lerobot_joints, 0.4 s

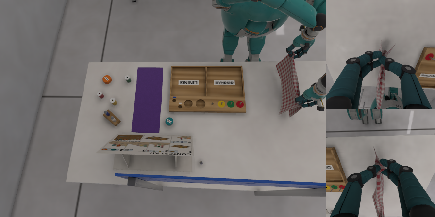R joints 169 21 -113 92 -34 63 166, 364 133 167, 0 0 -100, -3 100 0, 0, tips 0 -7 146, 12 5 147, -12 6 147. L joints 124 46 -71 59 -84 102 -47, 636 137 167, 0 0 -100, 3 -100 0, 0, tips 0 4 141, 12 -5 144, -12 -5 144. Torso joints 366. Base. Camera 1070 -409 1216, -35 -10 -93, -5 99 -9
{"right_j1.pos": 169.2, "right_j2.pos": 21.2, "right_j3.pos": -112.6, "right_j4.pos": 91.7, "right_j5.pos": -33.7, "right_j6.pos": 63.2, "right_j7.pos": 165.8, "right_grip.pos": 0, "right_thumb_x.pos": 0.0, "right_thumb_y.pos": -7.1, "right_thumb_z.pos": 145.8, "right_index_x.pos": 11.5, "right_index_y.pos": 5.5, "right_index_z.pos": 146.9, "right_middle_x.pos": -11.5, "right_middle_y.pos": 5.8, "right_middle_z.pos": 147.1, "left_j1.pos": 123.9, "left_j2.pos": 45.9, "left_j3.pos": -71.4, "left_j4.pos": 58.8, "left_j5.pos": -83.9, "left_j6.pos": 102.2, "left_j7.pos": -47.1, "left_grip.pos": 0, "left_thumb_x.pos": 0.0, "left_thumb_y.pos": 3.9, "left_thumb_z.pos": 141.3, "left_index_x.pos": 11.5, "left_index_y.pos": -5.3, "left_index_z.pos": 143.8, "left_middle_x.pos": -11.5, "left_middle_y.pos": -4.6, "left_middle_z.pos": 143.9, "t1.pos": 366.1, "forward.pos": 0.0, "left.pos": 0.0, "turn_left.pos": 0.0}

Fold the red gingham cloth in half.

{"right_j1.pos": 169.2, "right_j2.pos": 21.2, "right_j3.pos": -112.6, "right_j4.pos": 91.7, "right_j5.pos": -33.6, "right_j6.pos": 63.2, "right_j7.pos": 165.8, "right_grip.pos": 0, "right_thumb_x.pos": 0.0, "right_thumb_y.pos": 1.9, "right_thumb_z.pos": 141.4, "right_index_x.pos": 11.5, "right_index_y.pos": -1.9, "right_index_z.pos": 143.6, "right_middle_x.pos": -11.5, "right_middle_y.pos": -2.0, "right_middle_z.pos": 143.7, "left_j1.pos": 123.9, "left_j2.pos": 45.9, "left_j3.pos": -71.5, "left_j4.pos": 58.8, "left_j5.pos": -83.9, "left_j6.pos": 102.2, "left_j7.pos": -47.1, "left_grip.pos": 0, "left_thumb_x.pos": 0.0, "left_thumb_y.pos": -17.9, "left_thumb_z.pos": 127.1, "left_index_x.pos": 11.5, "left_index_y.pos": 12.4, "left_index_z.pos": 134.4, "left_middle_x.pos": -11.5, "left_middle_y.pos": 13.6, "left_middle_z.pos": 133.6, "t1.pos": 366.1, "forward.pos": 0.0, "left.pos": 0.1, "turn_left.pos": 0.0}
